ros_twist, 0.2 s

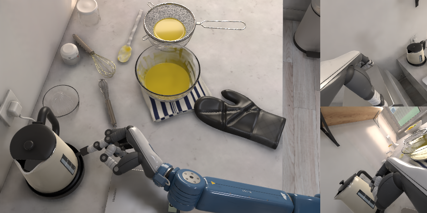R 911 -394 157, 96 18 -21, 21 -97 9, 0, tips 30 63 114, 25 67 176, 9 62 105, -14 57 94, -31 55 85. L 855 -10 506, 0 0 -100, -100 0 0, 136, tips 21 15 175, 30 -148 177, 6 -149 178, -18 -150 173, -40 -147 146. Camera 673 -69 1052, 8 -48 -87, -99 -17 0

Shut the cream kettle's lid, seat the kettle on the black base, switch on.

right_twist: {linear: {x: 0.004, y: 0.026, z: 0.006}, angular: {x: 0.04, y: -0.30, z: -0.06}}
right_gripper: {position: 0.000}
right_thumb: {thumb_x: 0.000, thumb_y: 0.000, thumb_z: 0.000}
right_index: {index_x: 0.000, index_y: 0.000, index_z: 0.000}
right_middle: {middle_x: 0.000, middle_y: 0.000, middle_z: 0.000}
right_ring: {ring_x: 0.000, ring_y: 0.000, ring_z: 0.000}
right_little: {little_x: 0.000, little_y: 0.000, little_z: 0.000}
left_twist: {linear: {x: 0.000, y: 0.001, z: 0.000}, angular: {x: 0.00, y: 0.00, z: 0.00}}
left_gripper: {position: 0.136}
left_thumb: {thumb_x: 0.000, thumb_y: 0.000, thumb_z: 0.000}
left_index: {index_x: 0.000, index_y: 0.000, index_z: 0.000}
left_middle: {middle_x: 0.000, middle_y: 0.000, middle_z: 0.000}
left_ring: {ring_x: 0.000, ring_y: 0.000, ring_z: 0.000}
left_little: {little_x: 0.000, little_y: 0.000, little_z: 0.000}
